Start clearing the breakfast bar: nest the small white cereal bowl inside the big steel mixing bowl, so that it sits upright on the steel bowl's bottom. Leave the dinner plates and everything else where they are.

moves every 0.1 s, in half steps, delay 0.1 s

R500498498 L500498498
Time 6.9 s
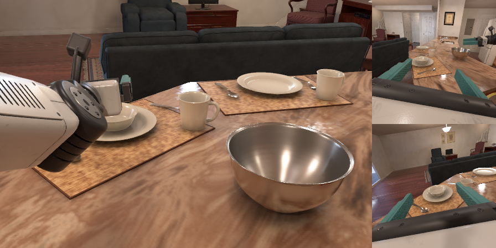C525 R460556402487518597599492515110e449508258 L329557399587511547545518412110e291481317

R498500502498498498500
R496502508496498494500
R493504520494496488500
R489508532489492480500
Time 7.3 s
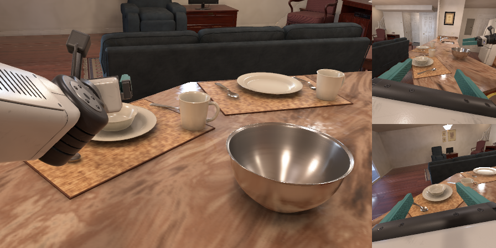C525 R459556404486521597598489516110e449507259 L329557399587511547545517412110e291481317

R487512538485488476500
R485512540485488474500
R485514542485490474500
R487514542483490474500
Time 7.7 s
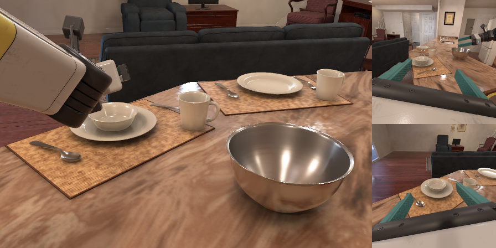C525 R456559413483534593593474527110e448497272 L329557399587511547545517412110e291481317

R487514542483488474500
R485516540483488472500
R485516540485490474500
R487516540485490474460
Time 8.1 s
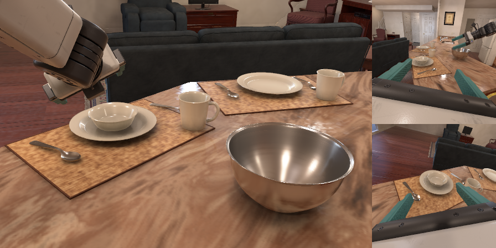C525 R453563423483549586583460539110e442486290 L329557399587511547545517413110e291481317

R487516540485488474460
R487516540483488474460
R487516540483490474460
R489518540485490472460
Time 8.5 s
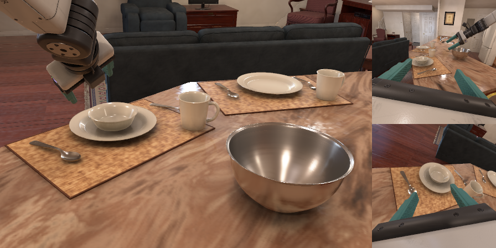C525 R451567433487562577570451551072e431479309 L329557399587511547545517413110e291481316

R489518538485488472464
R487518538485488474500
R487518538485490474500
R489520538483490474500
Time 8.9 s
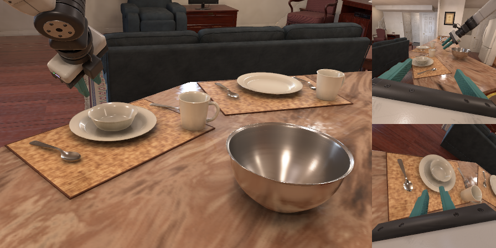C525 R448571442494573569554445563028e413475330 L329557399587511547545517413110e291481316

R491522538483488474500e420520588
R491524538485488474500e426526580
R491522536485488474500e434530572
R493522536485490472500e438534568
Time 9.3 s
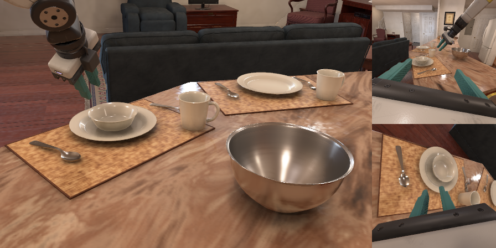C525 R446577451503581559537444574028e396479349 L329557399587511547545517413110e291481316

R491528542487490476500
R487536550490492482500
R488548558494496488500
R486560564
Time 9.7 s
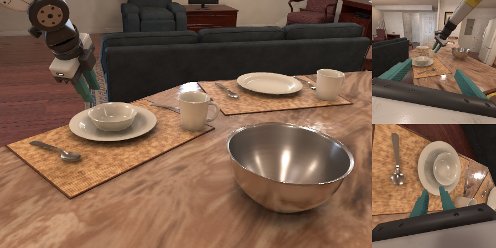C525 R443584462513585551523447582028e385487364 L329557399587511547545517413110e291481316

R490566560
R495564548
R499550532
R502534516
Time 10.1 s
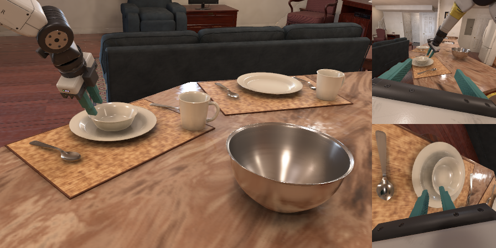C525 R441599475514585550522448582028e383498378 L329557399587511547545517413110e291481316

R502516506
hold
R500498498
hold
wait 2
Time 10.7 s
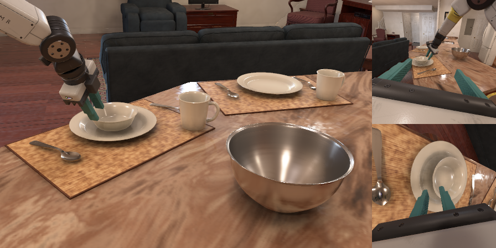C525 R441602476514585551522447582028e385501381 L329557399587511547545517412110e291481316

hold
R502496496
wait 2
R500500500
R500512510e495520520
R503528520
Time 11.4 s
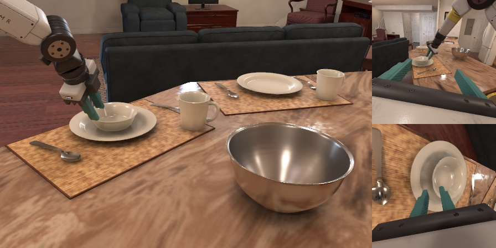C525 R442602476514585551522447582028e385500381 L329557399587511547545517412110e291481316

R507546528 L500500498
R509554534
R509544526500500500500
R504526514
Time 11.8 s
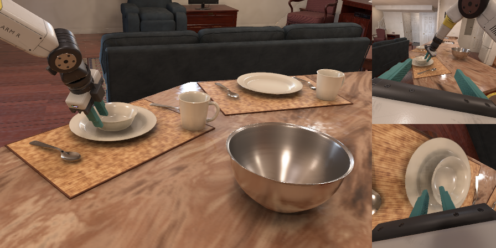C525 R443612483514585551522447582028e386508389 L329557399587511547545517412110e291481316

hold
R500500498
R500498498
R500498498500500500472
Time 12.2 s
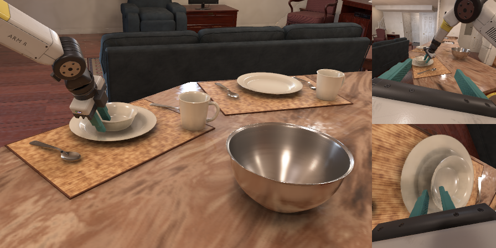C525 R443615485514585551522447582028e387511391 L329557399587511547545517412110e291481316

hold
hold
hold
hold
hold
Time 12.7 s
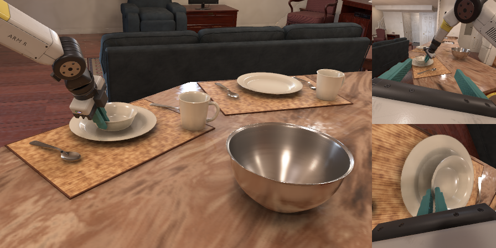C525 R443615485514585551522447582007e387511391 L329557399587511547545517412110e291481316

R500496498
R500486498
R500472498
R500448498
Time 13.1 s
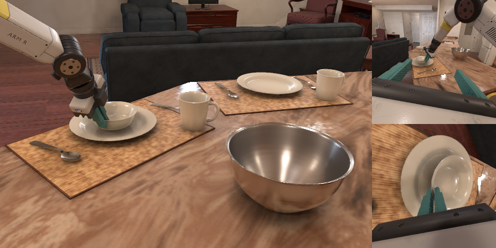C525 R443614485514585550522448582007e387511391 L329557399587511547545517412110e291481316

R500432498
R500440498
R500460500e488496494
R500480500e492502500
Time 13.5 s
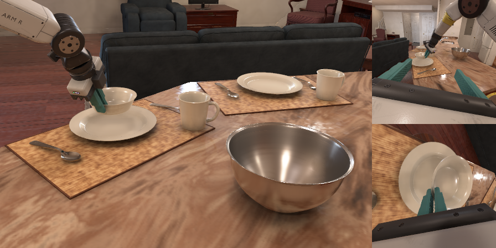C525 R443602485514585550522448582006e385507387 L329557399588511547545517412110e291481316

R500492498e496504502
hold
R500498498502500500500
hold
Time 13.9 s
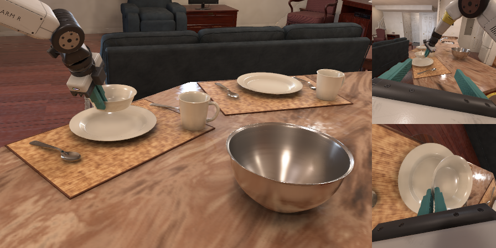C525 R443600485514585550522448582006e384507387 L329557399588511547545517412110e291481316

R502494498
R510484492
R520474483
R537460469502508500500
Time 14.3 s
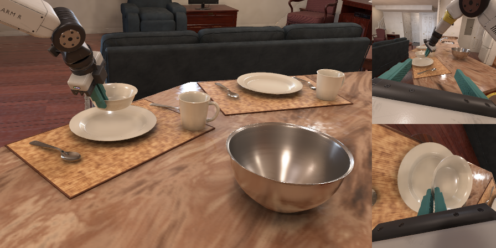C525 R445598484514585551522447582006e384506386 L329557399588511547545517412110e291481316

R557450456500514500500
R571450446500516500500
R578456442500518500500
R580464440500518500500
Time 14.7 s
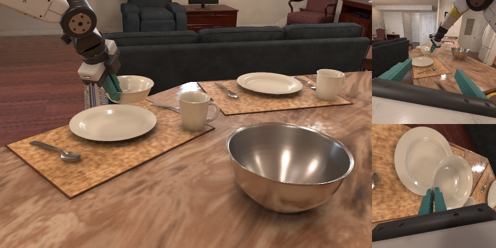C525 R458589474519585549531447579006e387500382 L329557399588511547545517412110e291481316

R582470438500518500500e520492493
R584472436500518500500
R584476436500518500500
R586480436500518500500
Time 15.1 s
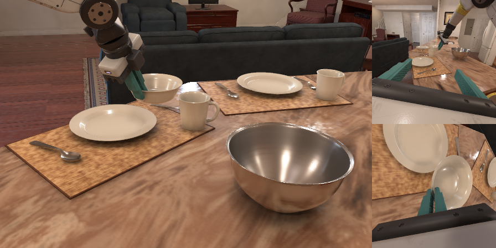C525 R477582461525585546542448575006e392497379 L329557399588511547545517412110e291481316

R584482436500518500500
R584484436500518500500
R584488436500518500500
R584490434500520498500e534508507
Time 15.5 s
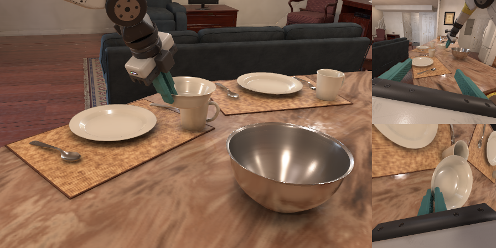C525 R496579447530586541552449568006e401496377 L329557399588511547545517412110e291481316

R584490434500520498500e534512509
R584492436500518498500e542512507
R586496434500518500500e546514507
R584498434502518500500e548516507
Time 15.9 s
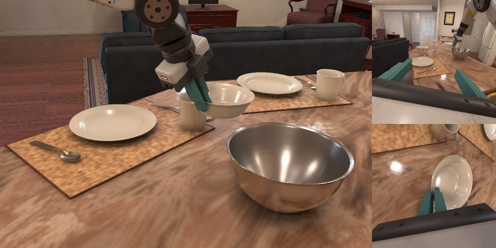C525 R515578433536586536561449560006e409497378 L329557399588511547545517412110e291481316

R584500434502518498500
R584502434500518498500
R582504436500518498500
R574508442500516498500
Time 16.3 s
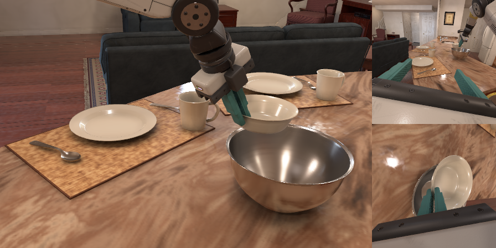C525 R534579418540586530569450551006e421501379 L329557399587511547545517412110e291481316

R563508450500512500500
R543504463
R523502477502502498500
R510500490
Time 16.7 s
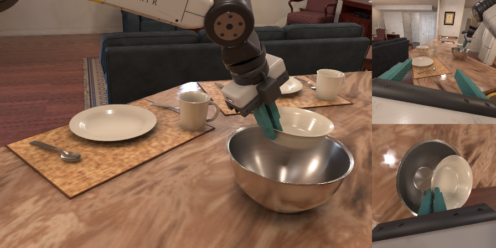C525 R546581409542587527573450546006e432505379 L329557399587511547545518412110e291481316

hold
hold
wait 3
R496496498
hold
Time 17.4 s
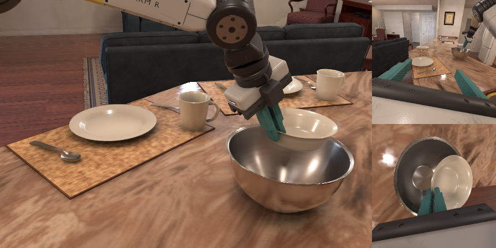C525 R547582409543586527573449546006e433506378 L329557399587511547545517412110e291481316

hold
hold
R496510498498500502500
R492526502496500504500
R492546504496500508500e513530522
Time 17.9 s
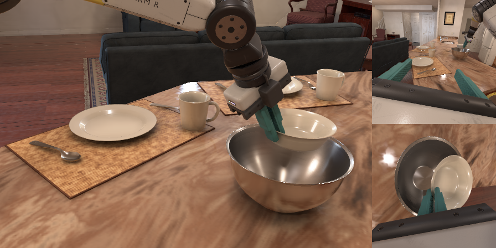C525 R546583409542587527573451546007e433506379 L329557399587511547545517412110e291481316

R492562502494500510500
R494572498492498512500
R494570496492498510500
R496562496496500506500
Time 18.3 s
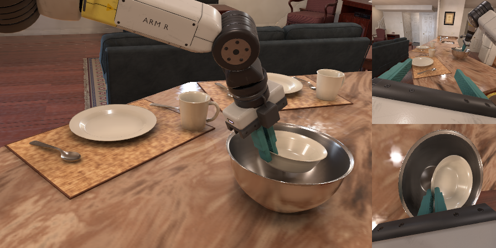C525 R545596410534591522577459549007e437514383 L329557399587511547545517412110e291481316

R496552498498500504500
R496540498
R498530498
R500520496
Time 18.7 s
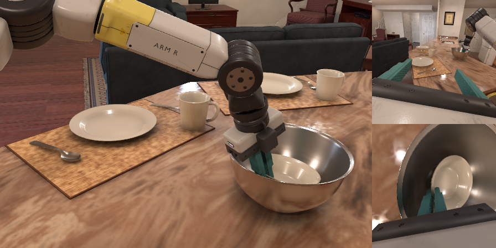C525 R545609410530593520578464551006e441519386 L329557399587511547545517412110e291481316

R500510496
hold
hold
hold
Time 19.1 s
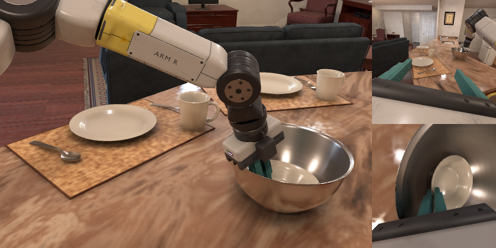C525 R545612410531593520578463550006e441520386 L329557399587511547545517412110e291481316

R498500498500500500514
R498500498500500500507
hold
R500498498
hold
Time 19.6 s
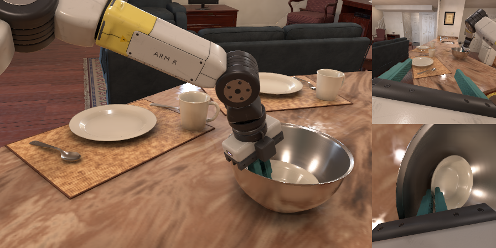C525 R544613410531593520578463550014e441520386 L329557399587511547545517412110e291481316

hold
R498496498500500500508
hold
R498492496e494504506
R494484494
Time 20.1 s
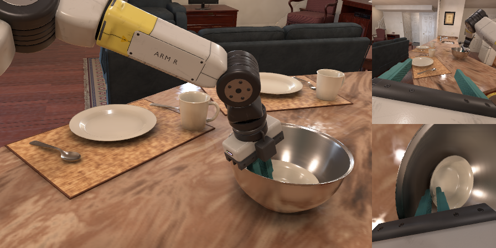C525 R545612410531593520578464550021e441521386 L329557399587511547545517412110e291481316

R490474494
R488452490
R486428488
R488410490502500496500
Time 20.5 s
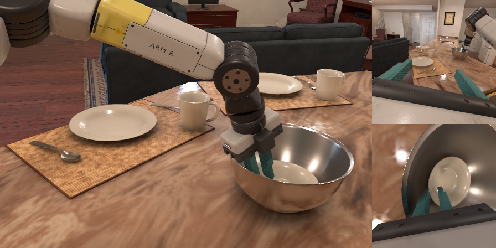C525 R543606409531593520578463550022e438517385 L329557399587511547545517412110e291481316

R492400494506500492500
R500398498508500488500e467458479
R506404502510502486538e470466483
R506430504508502488500
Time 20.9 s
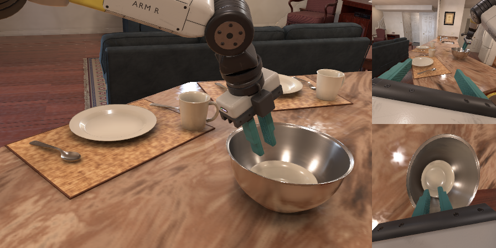C525 R542585408536590523576457549022e432507380 L329557399587511547545518412110e291481316

R504454502504500492500
R502478500
R500492498502500500500
hold
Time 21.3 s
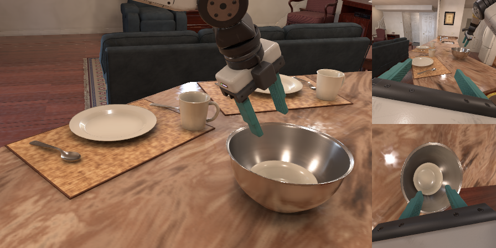C525 R543574409542587526573451547060e428503378 L329557399587511547545517412110e291481316

hold
hold
hold
hold
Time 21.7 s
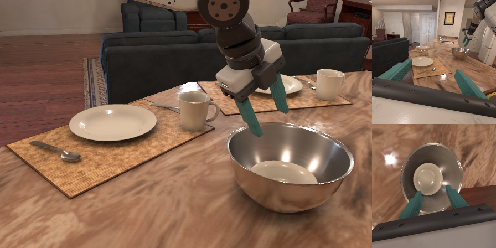C525 R543574409542587527573450546060e429503377 L329557399587511547545517412110e291481316

hold
hold
hold
hold
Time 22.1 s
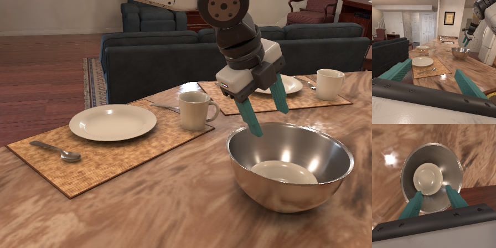C525 R543574409542587527573450546060e429503377 L329557399587511547545517412110e291481316

hold
hold
hold
hold
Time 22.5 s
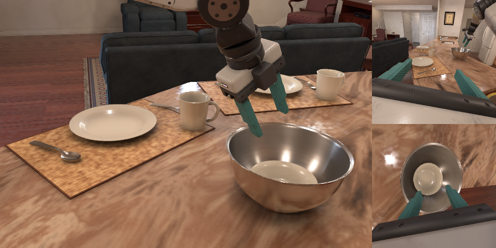C525 R543574409542587527573450546060e429503377 L329557399587511547545517412110e291481316

done
